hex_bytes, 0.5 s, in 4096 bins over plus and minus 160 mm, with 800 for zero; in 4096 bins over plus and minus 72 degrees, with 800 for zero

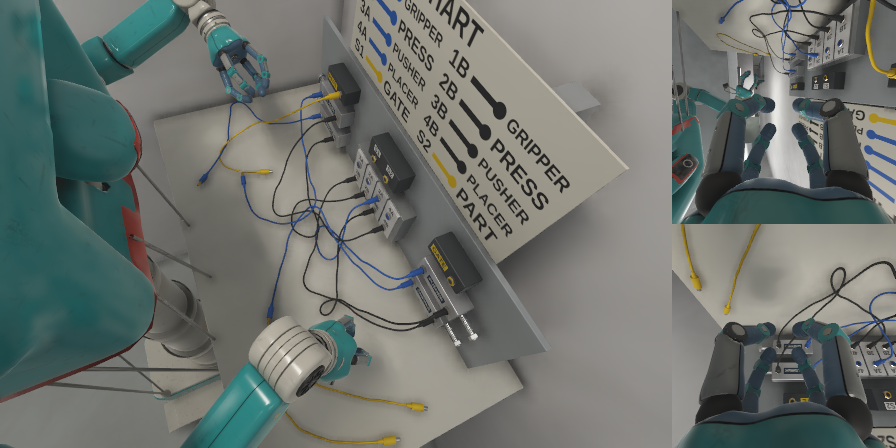R 68 604 86, 40 90 18, 29 -31 91, 30, tips 0 -22 123, 22 0 123, 0 22 123, -22 0 123. L -119 490 557, 59 41 -70, 34 66 67, 31, tips 0 22 123, 22 0 123, 0 -22 123, -22 0 123. Base. Camera 764, 8 88 47, 100 -9 0

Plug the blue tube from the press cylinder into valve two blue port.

8027FE7FD800800800C27800800800800800800800800800800800800B6471B78E783848B0DC1A800800800800800800800800800800800800800800800
